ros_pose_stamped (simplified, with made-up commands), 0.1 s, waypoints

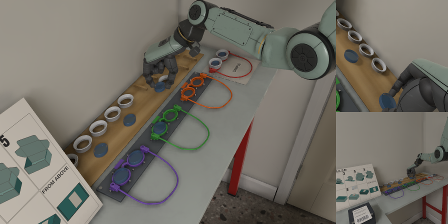R 647 -155 793, 0 0 -100, 95 31 0, 16, tips 19 32 149, 21 79 150, 8 54 78, -14 50 69. Base. Camera 218 587 1428, 36 -66 -66, -88 -47 0
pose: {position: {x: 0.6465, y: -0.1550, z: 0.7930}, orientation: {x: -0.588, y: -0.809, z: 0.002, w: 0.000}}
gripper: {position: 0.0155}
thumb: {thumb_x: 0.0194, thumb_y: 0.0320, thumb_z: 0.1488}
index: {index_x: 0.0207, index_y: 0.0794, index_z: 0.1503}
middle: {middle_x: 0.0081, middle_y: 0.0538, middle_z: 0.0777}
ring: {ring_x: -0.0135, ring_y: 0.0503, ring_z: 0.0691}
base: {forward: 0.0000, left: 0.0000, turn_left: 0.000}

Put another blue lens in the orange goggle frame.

pose: {position: {x: 0.6155, y: -0.1935, z: 0.8010}, orientation: {x: -0.587, y: -0.809, z: -0.002, w: 0.001}}
gripper: {position: 0.0010}
thumb: {thumb_x: 0.0203, thumb_y: 0.0389, thumb_z: 0.1476}
index: {index_x: 0.0214, index_y: 0.0729, index_z: 0.1486}
middle: {middle_x: 0.0081, middle_y: 0.0538, middle_z: 0.0776}
ring: {ring_x: -0.0135, ring_y: 0.0503, ring_z: 0.0690}
base: {forward: -0.0004, left: 0.0000, turn_left: 0.000}
